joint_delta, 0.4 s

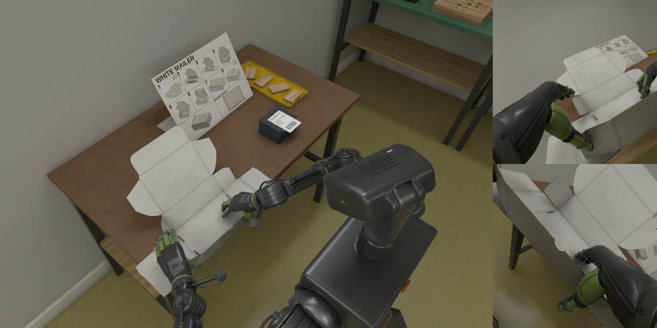R joints 51 33 -72 118 26 -80 60, 441 -51 875, 3 1 -100, 96 29 3, 96, tips 16 -8 123, 21 106 124, 4 107 125, -13 107 122, -28 104 102. L joints 16 64 -41 125 -5 -26 80, 473 178 949, 50 -42 -76, -78 15 -60, 96, tips 17 14 122, 21 -104 125, 4 -106 126, -13 -107 122, -28 -104 103. Torso joints 437. Base. Camera -44 455 1984, 44 -49 -76, -75 -66 0

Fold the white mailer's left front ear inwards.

R501495498478530504486500t500500500i500500500m502499502r500500500l501500500 L738437320409695485356500t498498501i500498500m500500500r500500500l500499500 B500500500
